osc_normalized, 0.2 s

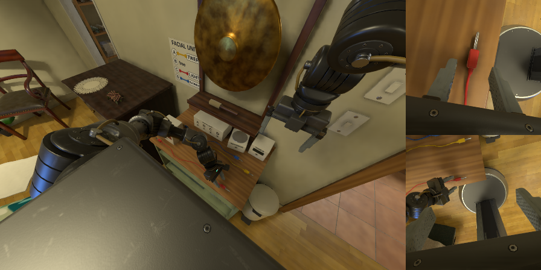R 457 10 467, 0 0 -100, 0 -100 0, 110. L 377 132 50, 0 -50 -87, -100 0 0, 44. Base. Camera 110 47 797, 49 38 -78, 61 -79 0

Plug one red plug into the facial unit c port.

[0.000, 0.000, 0.000, 0.000, 0.000, 0.000, -1.00, -0.002, -0.039, -0.071, 0.000, 0.000, 0.000, 0.45, 0.000, 0.000, 0.000]
